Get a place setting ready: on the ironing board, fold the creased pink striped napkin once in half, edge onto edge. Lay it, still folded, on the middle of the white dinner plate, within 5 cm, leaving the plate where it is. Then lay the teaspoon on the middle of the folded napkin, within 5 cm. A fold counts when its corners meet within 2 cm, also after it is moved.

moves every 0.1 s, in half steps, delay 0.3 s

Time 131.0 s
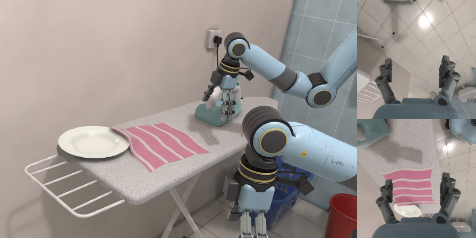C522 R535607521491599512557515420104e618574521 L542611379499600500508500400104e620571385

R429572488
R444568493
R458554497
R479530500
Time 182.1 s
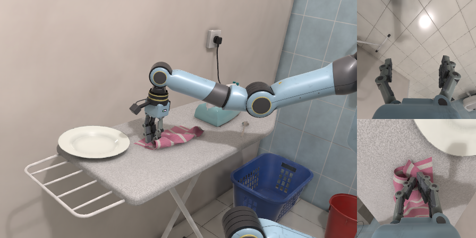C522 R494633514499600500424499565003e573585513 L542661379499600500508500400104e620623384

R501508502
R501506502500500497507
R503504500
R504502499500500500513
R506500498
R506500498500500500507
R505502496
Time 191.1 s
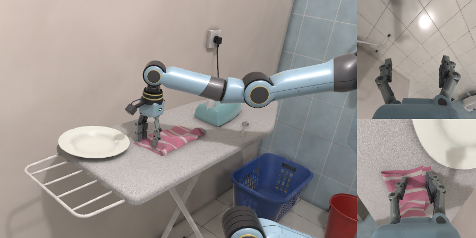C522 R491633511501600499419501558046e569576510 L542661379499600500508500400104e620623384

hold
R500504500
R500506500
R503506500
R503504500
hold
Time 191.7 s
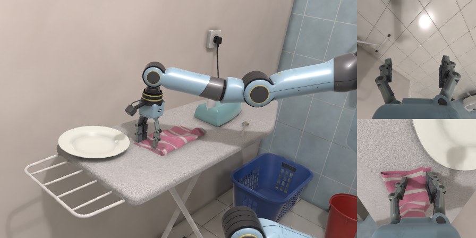C522 R490634511501600499419502558046e569576510 L542661379499600500508500400104e620623384

hold
hold
hold
R503506500500500500491
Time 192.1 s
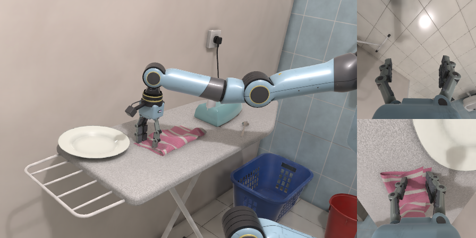C522 R490634510501600499419501558046e569576510 L542661379499600500508500400104e620623384

hold
R504506499500500500490
R506506498499500498490
R506506498499500498490
R504506499
R506506498502500499494
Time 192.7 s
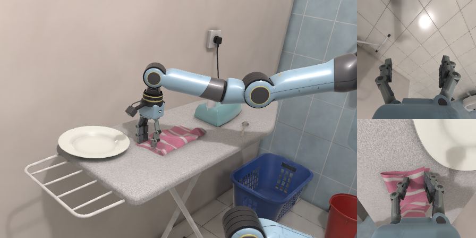C522 R491634510501600499419501558035e570577510 L542661379499600500508500400104e620623384

R507506496
R505506496500500500493
R506506498
R506506498500500500494
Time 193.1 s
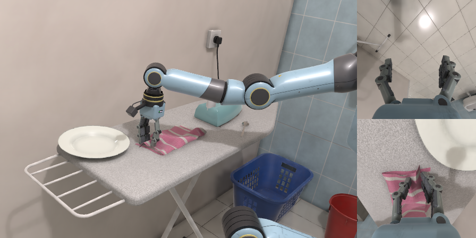C522 R491634510501600499419501558021e570579510 L542661379499600500508500400104e620623384

R506506498
R505506496500500500496
R506504498
R504504499
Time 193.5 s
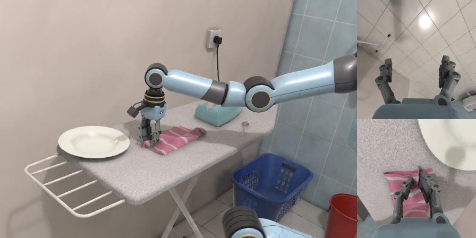C522 R492634509501600499419501558010e571581510 L542661379499600500508500400104e620623384

R503506497
R505506496
R506506498499500498495
hold
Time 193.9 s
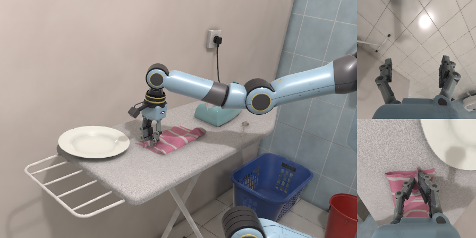C522 R493634509501600499419501559004e572582510 L542661379499600500508500400104e619623384

hold
R503506500
hold
hold
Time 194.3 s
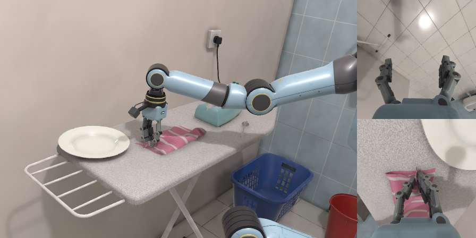C522 R493634509501600499419501559003e572582510 L542661379499600500508500400104e619623384

R503506500502500499510
R500504503502500499507
R497502505500500500514
R492502509
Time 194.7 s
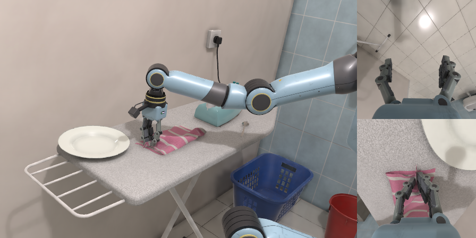C522 R493634509501600499419501559003e572582510 L542661379499600500508500400104e620623384

R491502511500500500514
R492502509
R492502509500500500508
R491502511
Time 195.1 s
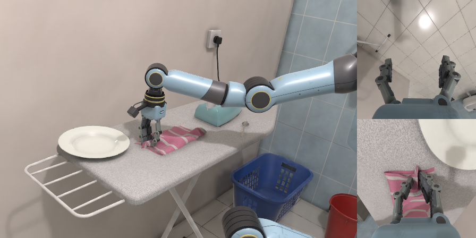C522 R492634510501600499419502559024e570579510 L542661379499600500508500400104e620623384

R488502510500500500510
R489500509
R491500511500500500509
R491500511
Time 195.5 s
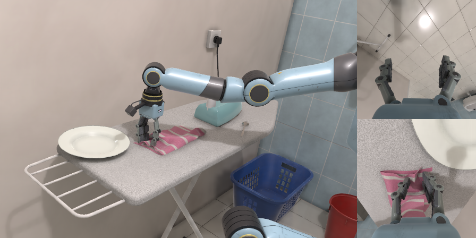C522 R490634512502600499419502559039e568574511 L542661379499600500508500400104e619623384

R492500509
hold
hold
hold
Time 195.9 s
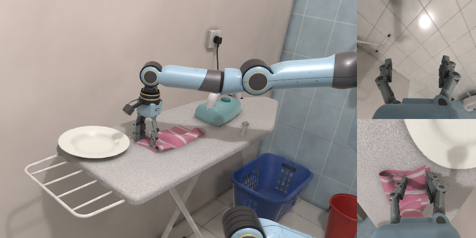C522 R488634514501600499419502559045e566564511 L542661379499600500508500400104e619623384

R500500500e497480500
hold
hold
hold
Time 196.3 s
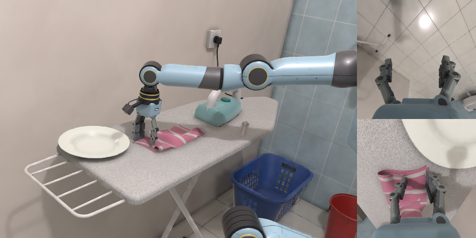C522 R488634514501600499419502559046e565562511 L542661379499600500508500400104e619623384

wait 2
R502488499e508540501
R503474497501502502509
R511468491
R521468484503504503516
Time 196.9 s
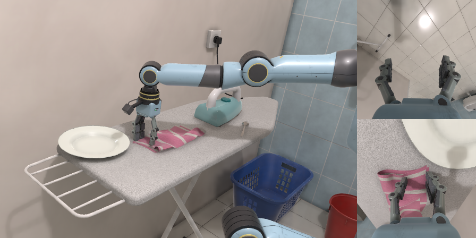C522 R488634514501600499419502559046e566563511 L542661379499600500508500400104e619623384

R527472479503504503500
R531478478503504503513
R533486474
R535496473500502500513
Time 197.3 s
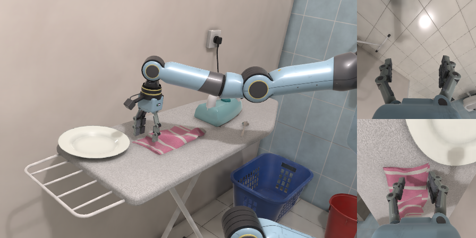C522 R490628512499600500420499560063e570579511 L542661379499600500508500400104e619623384

R530504474
R526512478
R517522486
R508530493
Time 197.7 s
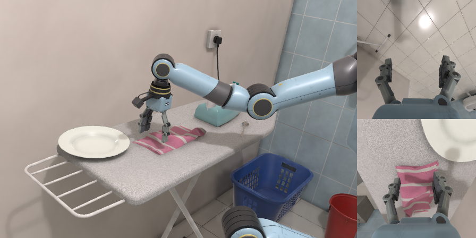C522 R496626507498600501421498562082e575589508 L542661379499600500508500400104e619623384

R502532499
R501530502
R500520500
hold
